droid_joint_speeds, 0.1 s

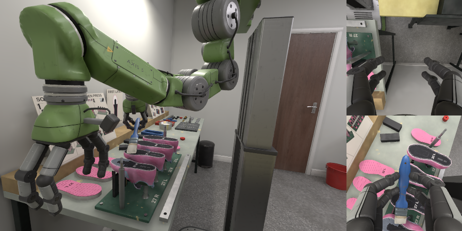R joints -55 6 71 20 40 -152 -92, 396 98 1032, 12 -45 -88, -92 -39 8, 17, tips 19 -16 146, 18 17 146, -18 12 146, -18 -18 146. L joints 58 -18 75 56 61 -149 -87, 298 541 1034, 0 0 -100, 0 100 0, 84, tips 18 50 146, 18 -50 146, -18 -51 146, -18 50 146. Torso joints 836. Base. Camera 67 752 1219, 23 -95 -18, -97 -25 5

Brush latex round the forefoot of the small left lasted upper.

[0.41, -1.01, 0.77, 0.31, -0.11, -0.04, -0.17, 0.98, 0.000, 0.000, 0.000, 0.000, 0.000, 0.000, 0.000, 0.000, 0.000, 0.000, 0.000, 0.000, 0.01, 0.04, -0.04, 0.03, 0.05, -0.06, 0.04, 0.34, 0.000, 0.000, 0.000, 0.000, 0.000, 0.000, 0.000, 0.000, 0.000, 0.000, 0.000, 0.000, -0.006, 0.000, 0.000, 0.00]
